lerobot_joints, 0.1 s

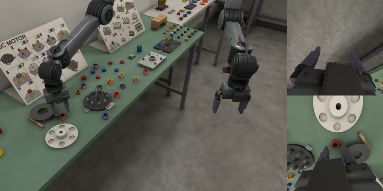R joints 25 19 26 44 -17 -75 -41, 496 -531 48, 0 0 -100, 45 -89 0, 44. L joints 25 -4 -8 69 1 -94 8, 570 169 145, 0 0 -100, 0 -100 0, 94. Torso joints 611. Base. Camera 1244 -185 788, -76 2 -65, 0 100 3
{"right_j1.pos": 25.2, "right_j2.pos": 18.8, "right_j3.pos": 25.9, "right_j4.pos": 44.5, "right_j5.pos": -17.3, "right_j6.pos": -74.8, "right_j7.pos": -41.5, "right_grip.pos": 47, "left_j1.pos": 25.0, "left_j2.pos": -3.6, "left_j3.pos": -7.6, "left_j4.pos": 68.6, "left_j5.pos": 0.6, "left_j6.pos": -93.9, "left_j7.pos": 7.8, "left_grip.pos": 100, "t1.pos": 611.3, "forward.pos": 0.0, "left.pos": 0.0, "turn_left.pos": 0.0}

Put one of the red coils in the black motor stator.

{"right_j1.pos": 26.2, "right_j2.pos": 19.2, "right_j3.pos": 24.7, "right_j4.pos": 41.2, "right_j5.pos": -16.4, "right_j6.pos": -72.4, "right_j7.pos": -41.7, "right_grip.pos": 47, "left_j1.pos": 25.0, "left_j2.pos": -3.5, "left_j3.pos": -7.6, "left_j4.pos": 68.6, "left_j5.pos": 0.6, "left_j6.pos": -93.9, "left_j7.pos": 7.8, "left_grip.pos": 100, "t1.pos": 611.3, "forward.pos": -0.2, "left.pos": -0.1, "turn_left.pos": 0.0}
